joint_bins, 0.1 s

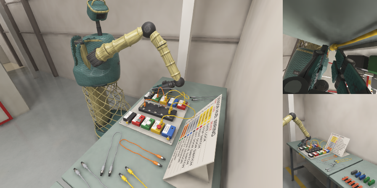R joints 118 -4 -13 90 13 -94 -7, 604 -258 899, -88 16 -45, -18 -98 0, 20. Torso joints 635. Base. Camera 675 -1313 1510, -16 84 -52, 99 16 -5

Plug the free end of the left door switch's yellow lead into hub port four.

127 128 128 128 128 129 128 46 128 128 128 128
